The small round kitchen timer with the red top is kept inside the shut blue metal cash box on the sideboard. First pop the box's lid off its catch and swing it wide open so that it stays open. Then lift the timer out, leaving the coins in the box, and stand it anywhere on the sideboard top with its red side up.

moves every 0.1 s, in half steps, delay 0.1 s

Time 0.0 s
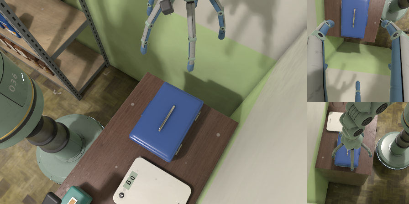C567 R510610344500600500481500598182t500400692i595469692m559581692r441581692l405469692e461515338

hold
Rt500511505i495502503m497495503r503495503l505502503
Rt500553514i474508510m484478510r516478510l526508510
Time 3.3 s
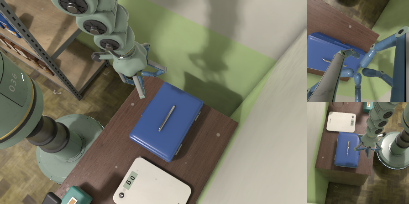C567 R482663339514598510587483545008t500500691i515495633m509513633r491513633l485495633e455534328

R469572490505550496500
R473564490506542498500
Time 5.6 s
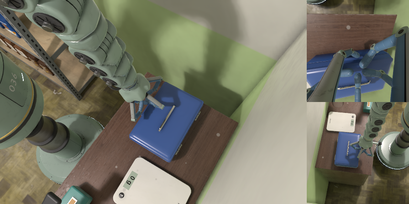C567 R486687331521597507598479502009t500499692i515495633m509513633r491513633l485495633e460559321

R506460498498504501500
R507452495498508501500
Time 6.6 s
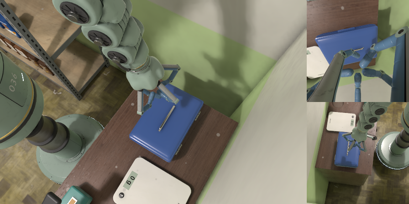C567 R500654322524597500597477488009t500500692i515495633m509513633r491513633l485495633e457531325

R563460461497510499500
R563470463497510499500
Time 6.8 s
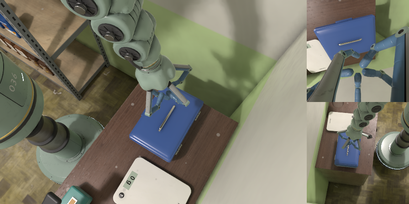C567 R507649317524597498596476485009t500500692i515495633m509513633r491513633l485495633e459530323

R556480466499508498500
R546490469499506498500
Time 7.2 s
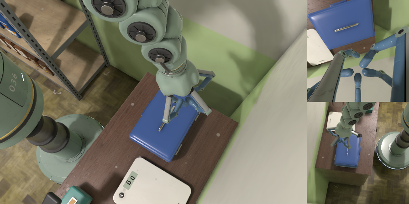C567 R517646311523597496595476480009t500500692i515495633m509513633r491513633l485495633e462532319

R531498480
R523500486501502497500
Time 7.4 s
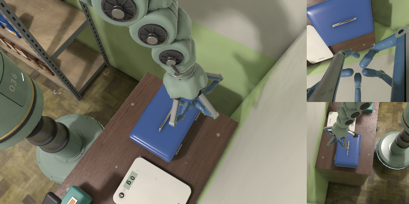C567 R521645309524597494594475478009t500500692i515495633m509513633r491513633l485495633e463534317

R499504496503504503500
R478502510505506507500
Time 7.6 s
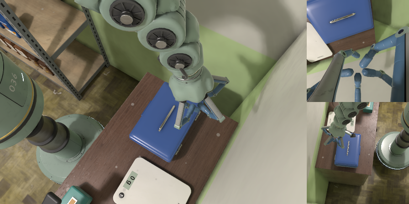C567 R524645307524597495594475477009t500500692i515495633m509513633r491513633l485495633e464536315

R459506521507508513500
R445512526509510518500
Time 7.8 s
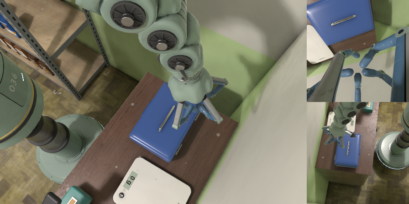C567 R521645308522598496594478475009t500500692i515495633m509513633r491513633l485495633e464535315

R445518526509510520500
R450520522507508519500
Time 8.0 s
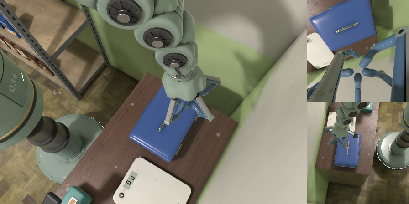C567 R516646310516599498594484471009t500500692i515495633m509513633r491513633l485495633e464534316

R461516516505506513500
R474510511505504509500
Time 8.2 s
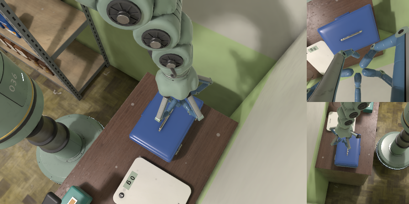C567 R510649313509600500594491468009t500500692i515495633m509513633r491513633l485495633e464535316

R489504506
R499502503
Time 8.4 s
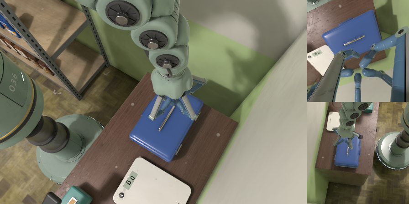C567 R506650314506600502594495466009t500500692i515495633m509513633r491513633l485495633e464535316

hold
hold
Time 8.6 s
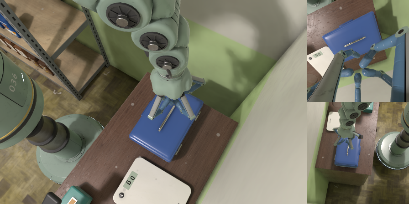C567 R506650315506600502594495466009t500500692i515495633m509513633r491513633l485495633e464535316

hold
R486504509500498500500
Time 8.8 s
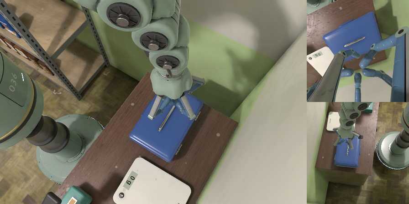C567 R506650315506600502594496466009t500500692i515495633m509513633r491513633l485495633e464535316

R470510523499492498500
R453516536500488494500
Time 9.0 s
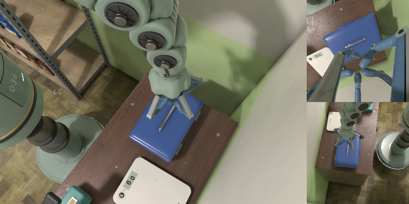C567 R504651316506600502594495467009t500500692i515495633m509513633r491513633l485495633e464535317

R435526544500484494500
R430532548499482492500
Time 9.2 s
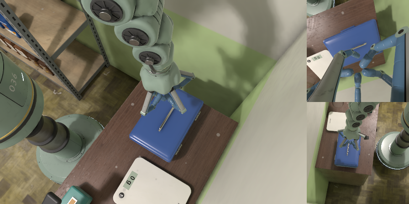C567 R499653320509600503596493472009t500500692i515495633m509513633r491513633l485495633e461533321

R431540550498480494500
R434550547498480494500
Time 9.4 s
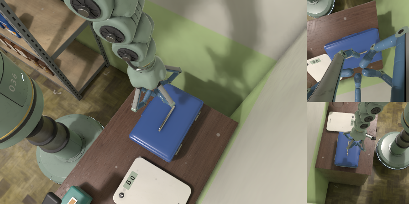C567 R491657325512599504597489478009t500500692i515495633m509513633r491513633l485495633e458532325

R441558542499480492500
R449568537499482492500
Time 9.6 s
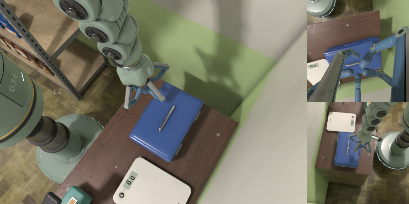C567 R483664331515599505598486488009t500500692i515495633m509513633r491513633l485495633e456536328

R459576529499482492500
R471576519500482494500
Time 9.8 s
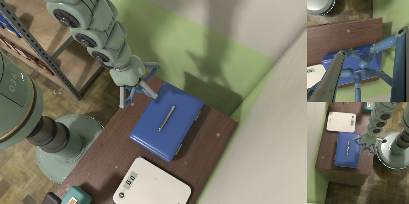C567 R480670334517598505598484492009t500500692i515495633m509513633r491513633l485495633e456539328

R482566510500486494500
R495552504500490494500
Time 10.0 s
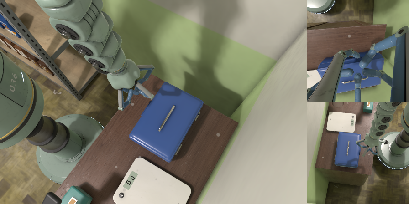C567 R477678336518598507598482499009t500500692i515495633m509513633r491513633l485495633e457547326

R496538501501492496500
R500520500
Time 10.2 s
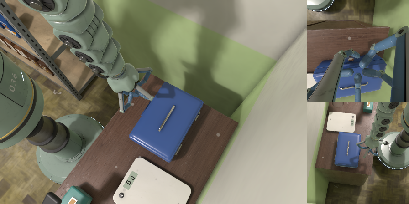C567 R477683336519598507598480502009t500500692i515495633m509513633r491513633l485495633e457553325

R500506500499498498500
hold
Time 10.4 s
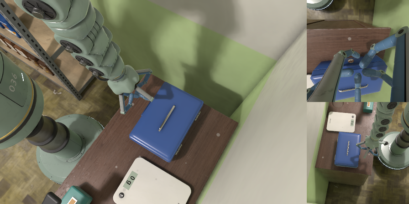C567 R477685336520598507598479504009t500500692i515495633m509513633r491513633l485495633e457556324

hold
hold
R511514494
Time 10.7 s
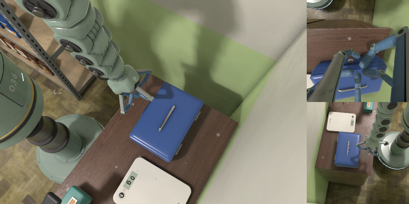C567 R477685336521598507598479504009t500500692i515495633m509513633r491513633l485495633e457556324

R523530486
R528536482
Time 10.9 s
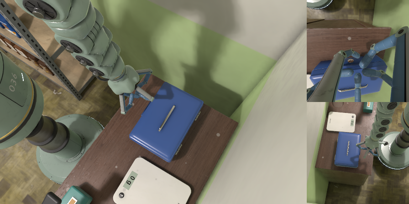C567 R479686336520598507598479504009t500500692i515495633m509513633r491513633l485495633e459559323

R531532480
R528524484
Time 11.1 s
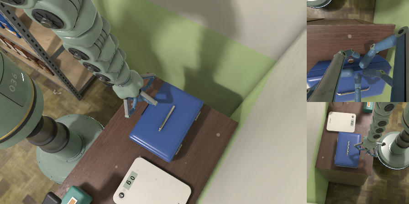C567 R482690333520598507598479504009t500500692i515495633m509513633r491513633l485495633e460562322

R520518484
R518508490
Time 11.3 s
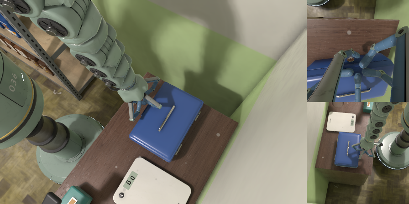C567 R485693332520598507598480504009t500500692i515495633m509513633r491513633l485495633e460565321

R511502494
R506496498
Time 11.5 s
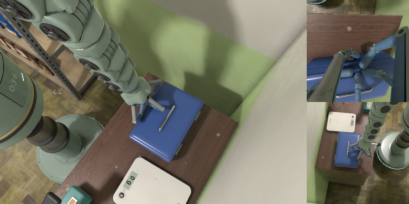C567 R486694331520598507598480504009t500500692i515495633m509513633r491513633l485495632e460565321

R506488498l500500501
R506482498
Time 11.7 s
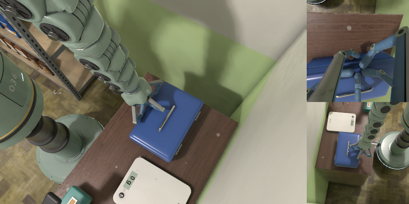C567 R486693331520598507598479503009t500500692i515495633m509513633r491513633l485495632e460565321

R502480499
R500476500
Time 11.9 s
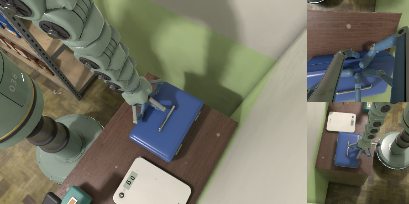C567 R487692330521598507598479503009t500499692i515495633m509513633r491513633l485495633e461563321

R501470497t500503499
R505458496500504500500t500504498
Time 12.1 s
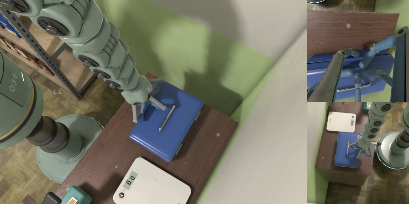C567 R487689330521598507598479504010t500497693i515495633m509513633r491513633l485495633e461559321

R511446494499510498500t500504498
R518436491497510499500t500504497
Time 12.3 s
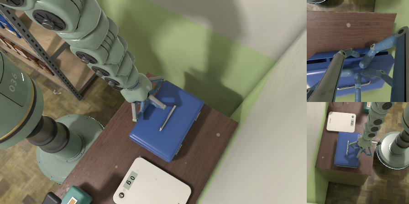C567 R487684330521598507598479502010t500497693i515495633m509513633r491513633l485495633e460554321

R523430486497510499500t500506497
R531424480497510499500
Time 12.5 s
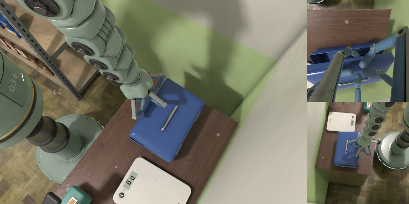C567 R489679329522597505598478499010t500497693i515495633m509513633r491513633l485495633e460551322

R540422475497510499500
R549426470498512501500t500505498
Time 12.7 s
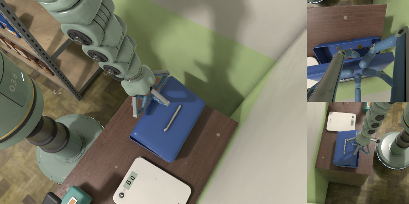C567 R493669327523597503597477495009t500499692i515495633m509513633r491513633l485495633e459540324

R556428467498512501500
R563436463497512499500t500504498
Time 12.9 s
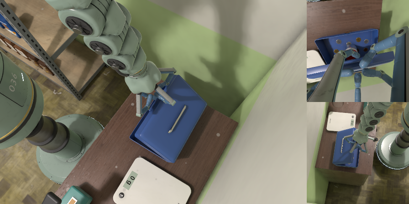C567 R496663324523597502597477492008t500500691i515495633m509513633r491513633l485495633e458538324

R564448460497510499500
R564462460497510499500
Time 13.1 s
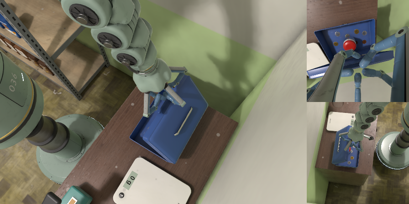C567 R503656320523597500596477488010t500502691i515495633m509513633r491513633l485495633e459534324

R561472462497508499500t500501500
R556480467499508496500
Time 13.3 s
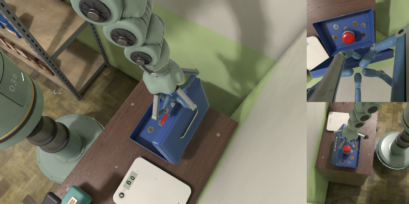C567 R511651315523597498596477484011t500503690i515495633m509513633r491513633l485495633e461533321

R551486471499506496500t500498501
R541492473499506498500t500497501
